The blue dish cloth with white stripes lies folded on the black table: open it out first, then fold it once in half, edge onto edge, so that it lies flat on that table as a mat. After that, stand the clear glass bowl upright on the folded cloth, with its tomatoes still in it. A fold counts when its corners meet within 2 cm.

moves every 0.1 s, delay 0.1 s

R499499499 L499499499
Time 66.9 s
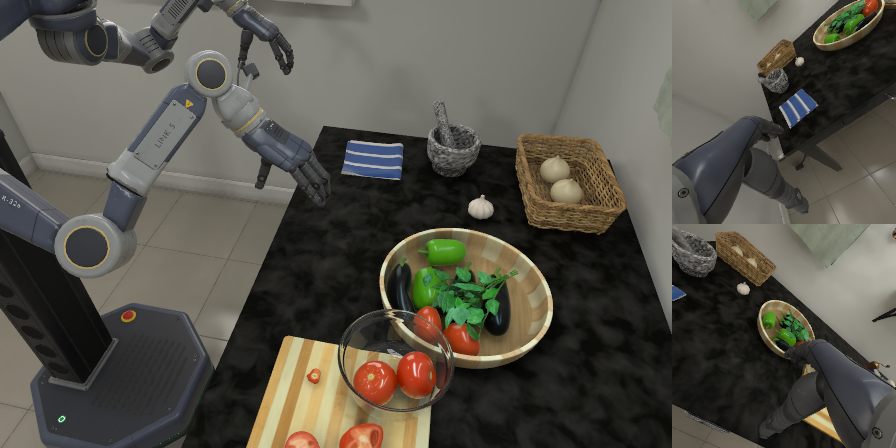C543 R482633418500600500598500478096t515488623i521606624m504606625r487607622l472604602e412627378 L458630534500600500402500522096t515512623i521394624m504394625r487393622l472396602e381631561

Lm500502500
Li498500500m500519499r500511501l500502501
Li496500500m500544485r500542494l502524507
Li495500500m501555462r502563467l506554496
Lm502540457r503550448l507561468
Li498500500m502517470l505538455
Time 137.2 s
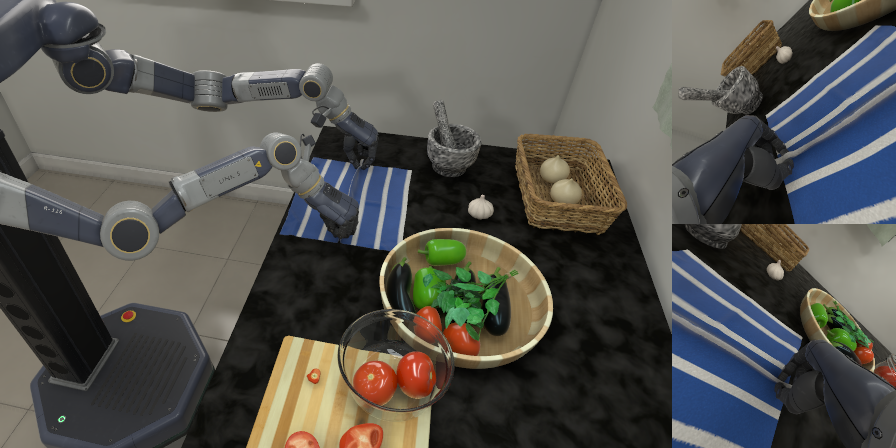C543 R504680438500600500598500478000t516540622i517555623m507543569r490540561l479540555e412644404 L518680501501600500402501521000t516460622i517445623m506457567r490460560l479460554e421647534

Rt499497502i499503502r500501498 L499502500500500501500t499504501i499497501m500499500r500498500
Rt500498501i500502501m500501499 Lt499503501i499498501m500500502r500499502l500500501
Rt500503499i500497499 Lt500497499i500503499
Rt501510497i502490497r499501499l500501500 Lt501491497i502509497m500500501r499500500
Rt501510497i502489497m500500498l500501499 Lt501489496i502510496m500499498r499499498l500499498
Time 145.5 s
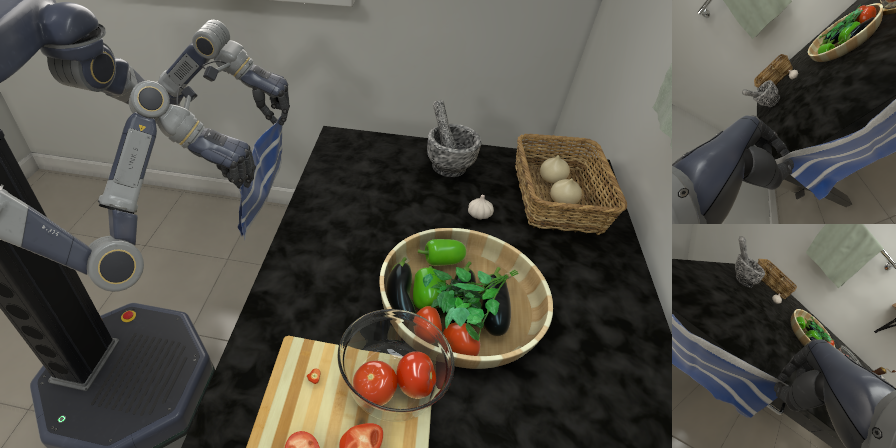C543 R453657450518598498598482487000t516541623i516555624m507545563r490543556l478542551e400662400 L467657512518598496404518521000t516461622i517446623m507455563r490457556l478458551e384662548

R533532492499500496500 L533532492499500496500e502513484
R538525491499500494500 L539525491499500494500
R541518490500500492500 L542517490499500492500
R544513489499500490500 L543513489499500490500
R545509488499500489500 L545509490498500489500
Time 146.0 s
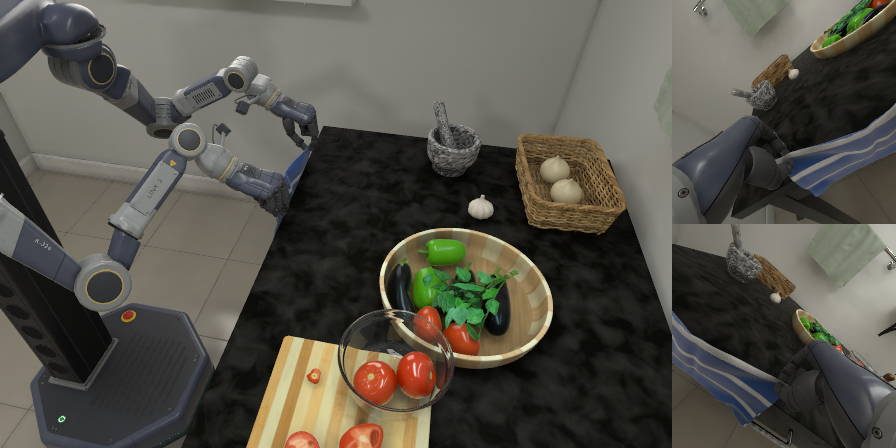C543 R474672446527596496595472487000t516541623i516555624m507545563r490543556l478542551e395667393 L488672508527596494406528521000t516461622i517446623m507455563r490457556l478458551e385669540

R545507489499500488500 L546508490498500488500e518498494
R546507489499500488500 L546506490498500488500
R545507489499500488500 L545505490497500488500
R543504489499500488500 L543504490497499488500
R538503491499499488500 L538503491498499488500
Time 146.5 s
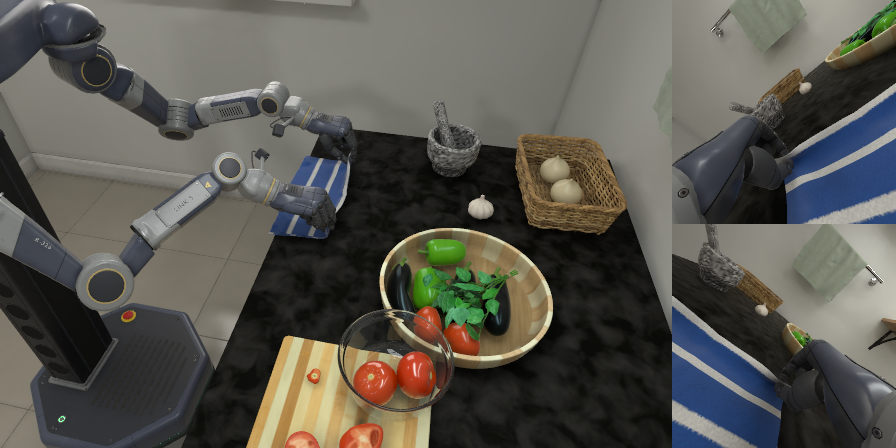C543 R500677440546589493588453488000t516541623i516555624m507545563r490543556l478542551e398665392 L514677502545589490414547520000t516461622i517446623m507455563r490457556l478458551e396668536

R530501493500499490500 L530501493498500490500
R520500495500500493500 L521499495498500493500
R510498497 L510497497499499496500
L502497499
R499498499500500499500
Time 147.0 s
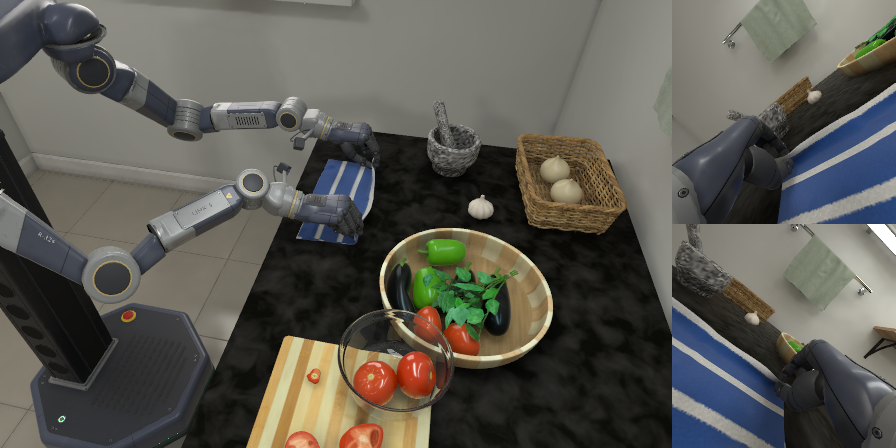C543 R512678437556582492582443489000t516541623i516555624m507545563r490543556l478542551e401661393 L526678499556582488420557518000t516460622i517446623m507455563r490457556l478458551e403666532

L499498499500500499500
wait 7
Rt501510496i502490496 Lt501491497i501508497
Rt500501499i500498499m500500502r500498502l500499501 Lt500499500i500501500m500502503r500501502l500500502
Rt499490501i499508501m499499508r500498507l501498505 Lt499509502i498491502m500501508r500502506l501503505
Rt499486502i498512502m499499509r500498508l501498508 Lt499513502i498487502m500501509r500502509l501502508
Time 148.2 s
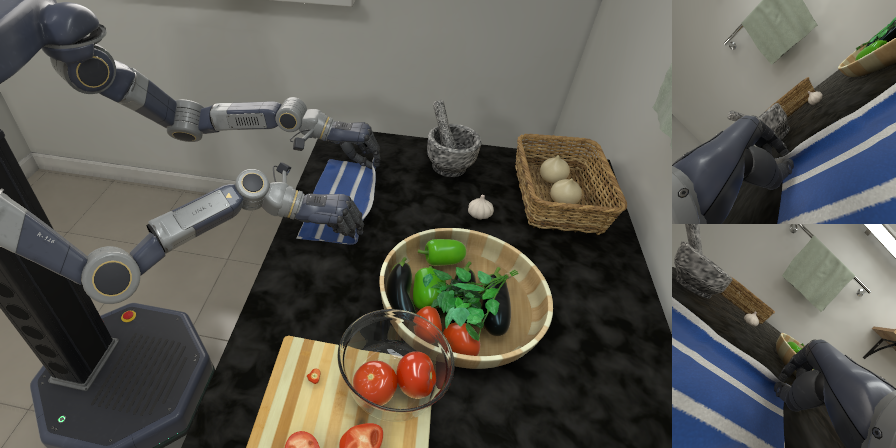C543 R512678437557582492581443489000t516541623i517555624m507545563r490543556l478542551e401661393 L526678499556582488420558518000t516460622i517446623m507455563r490457556l478458551e403667532

Rt499487502i498512502r500499506 Lt499512502
Ri499506501m500499504r500500504l500499504 Lm499501503r500501504
Ri500502500m500500502 Lm499500502
Rt500495501 Lt501504500r500500501
Rt500494501 Lt501505500
Lm500500501
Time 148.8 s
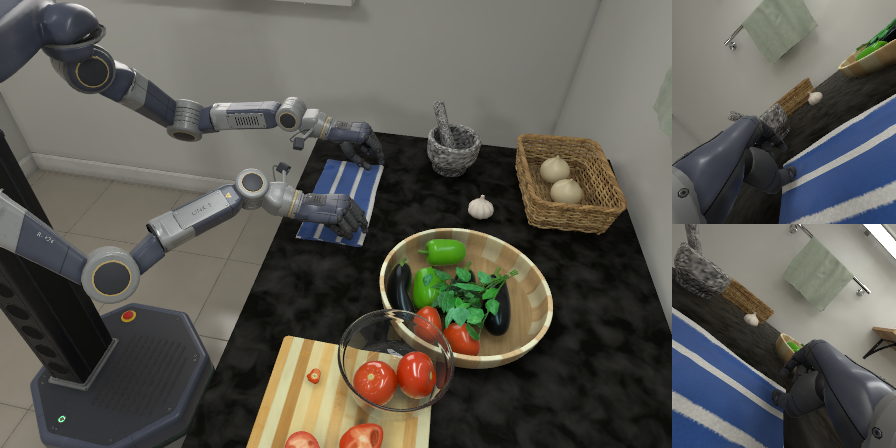C543 R512677437557582492581443489012t515529624i515567626m506544574r490540566l479539560e401661393 L526677499556582488420558518012t515471624i515433625m506456574r490460566l478461559e403666532

Rt500494501 Lt500505501
Rt500493501 Lt500505501
hold
Lt500506501
Rt500493501 Lt500506502
R500496499t500490501i500502500e504496498 L500495499t500508502i500499500
R502484499 L503483499t500509501
R502472497500500502500t500492500 L502471500501500503500i500499500e513485508
R497464497501500506500t500501500 L495464503502500508500t500499499e516477514
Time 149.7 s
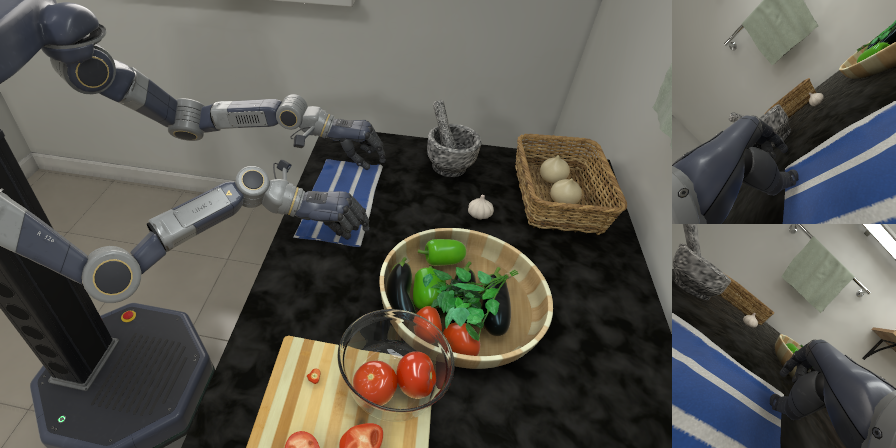C543 R513675437557582492581443489021t515521625i515569626m506544574r490540566l479539560e402660392 L527674499556582488420557518020t515479625i515432625m506457574r490460566l478461559e405665532

R490465497502501510500t500505500 L488465507503500512500t500496499
R486471497502500512500t500506500 L483470511503500515500t500495500
R482476496501500512500 L479474516503500517500t500497500
R478478493501500512500 L474475522504500517500
R475479491502500511500 L470476528504501516500
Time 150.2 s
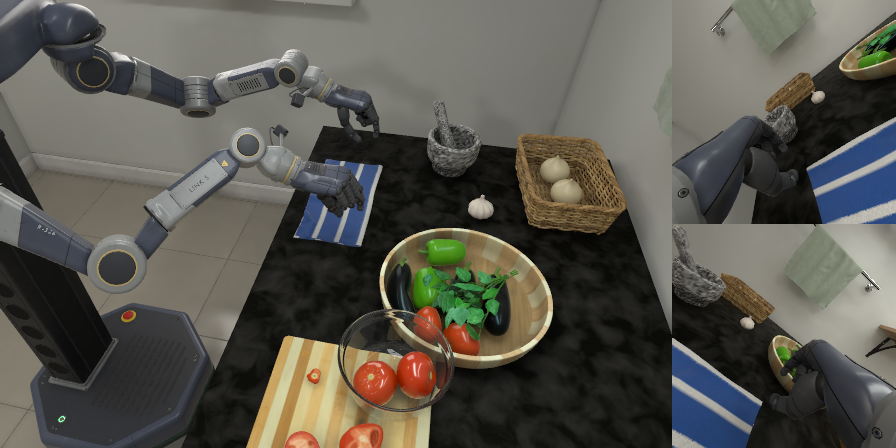C543 R507659435541591494590458488018t515524625i515569626m506544574r490540566l479539560e407653392 L520658505535593492409536520018t515476625i515431625m506456575r490460566l478461559e412652541

R473481488502500510500 L468478533503500515500
R473484487501500508500 L468482536502500513500e493478520
R473488486500500507500 L468485538502500511500
R473491486500500506500 L469488539502500510500
R475494487501501504500 L470491537502501508500
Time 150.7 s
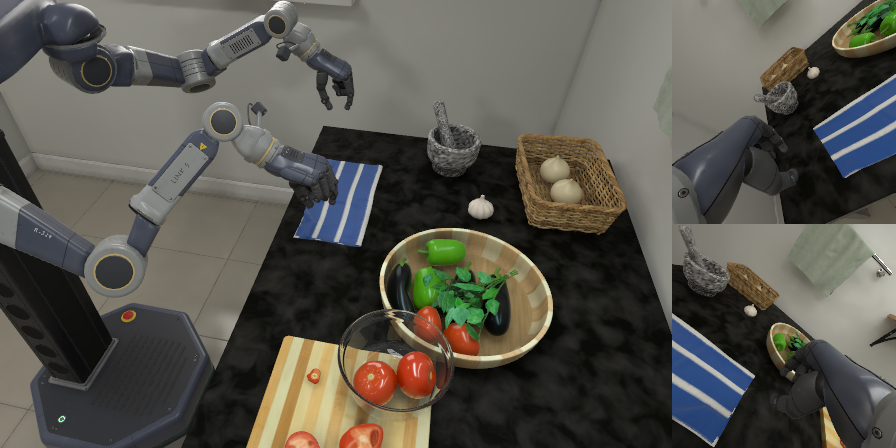C543 R493650430525597497596474488017t515524625i515569626m506544574r490540566l479539560e408652389 L502648524510599498403511521017t515476624i515431625m506456575r490460566l478461559e409640551

R478497488500501503500e496504491 L474494531501500506500
R483498491500500502500 L481496523501500504500
R489499493 L488498515501500503500
L494499506
hold
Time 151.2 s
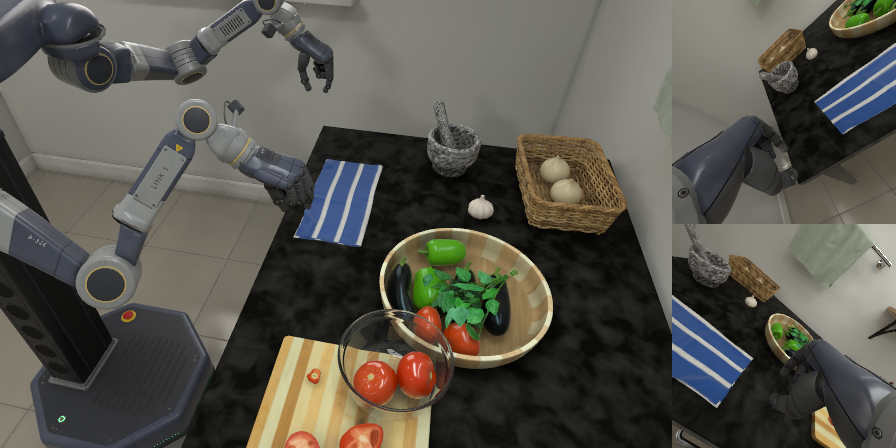C543 R482648425521598497597479487017t515524625i515569626m506544574r490540566l479539560e406655385 L490645539500600500402500522017t515476624i515431625m506456575r490460566l478461559e402638557

hold
hold
Rt500499500i500501500m500500501
Rt500493501i500510502m500500508r500499503
Rt500480501i500523501m499510531r499500522l502496510
Rt500470499i504529499m497538546r496523548l500507535
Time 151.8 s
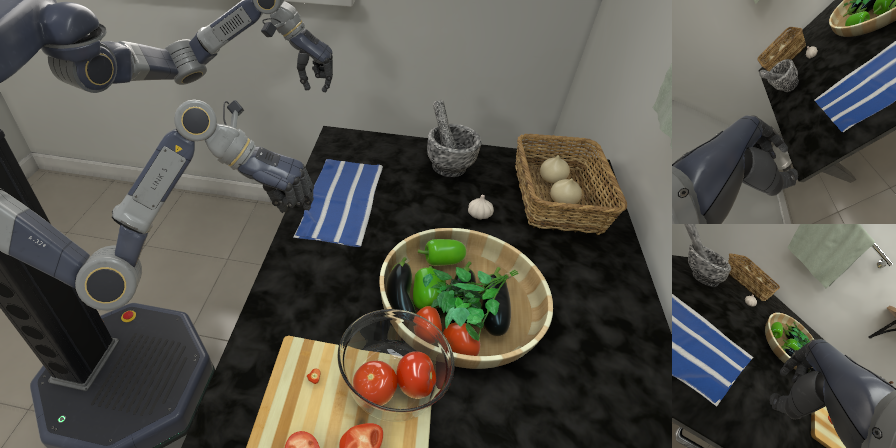C543 R482648425521598497597479487020t515523625i515572626m506544576r490540567l479539560e406655385 L490645539500600500402500522017t515476624i515431625m506456575r490460566l478461559e402637557

Rt500472497i504524497m498553540r496553550l495538547
Rt500482497i504514497m499546518r498564530l491566529
Ri503506498m500529503r501540507l493552508
Rr501519498l498527495
Ri501501500r500507498l500510496
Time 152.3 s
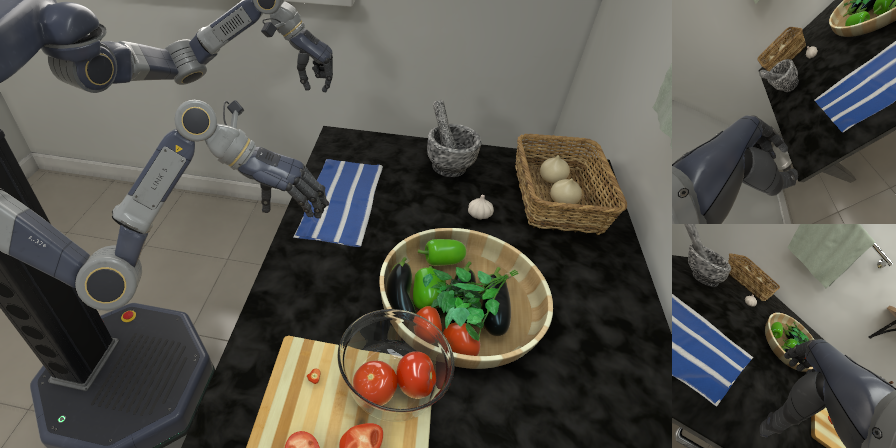C543 R482648425521598497597479487096t515488623i520605624m504600626r487600623l472594607e406655385 L490645539500600500402500522017t515476624i515431625m506456575r490460566l478461559e402637557

Rt500502501i500498501m500499500r500501499l500504498
R500497491500501498500t500504501i500495502m500499500
R501494479499502496500t500501500i500495501m500499500l500498501
R503491468499503494500t500506501i500494501m500495500r500495500l500497502
R505490460499503492500t500508501i500496500m500493500r500493500l500496502
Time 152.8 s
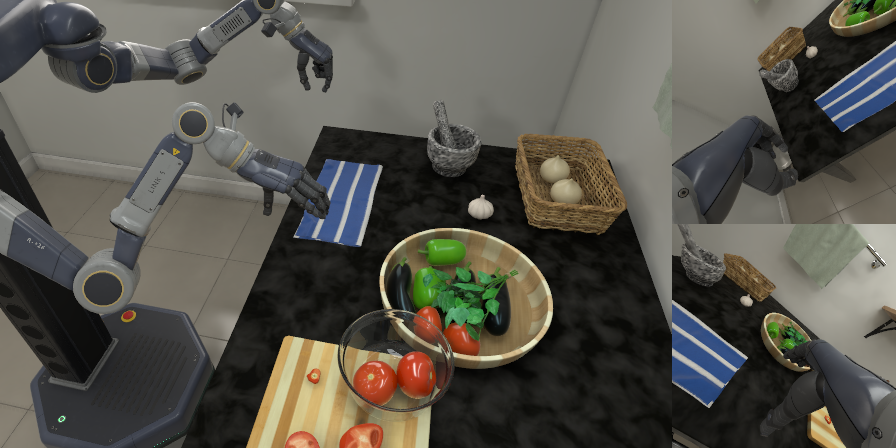C543 R483647420523597496596476486096t515490624i521601626m504604625r488603621l472601604e405655383 L490646540500600500402500522017t515476624i515431625m506456575r490460566l478461559e402637557

R506491456499503491500t500511501i500496500m500489500l500496502
R507493454499504491500t500509501i500495500m500494500r500493500l500495502
R508495454498504491500t500505499i500491500m500495500r500494500l500497501e486508480
R509498454498503492500t500504499i500495500m500493500r500493500l500495502e485508480
R509501453498503493500t500506499i500497500m500495500r500494500l500493502e485509484
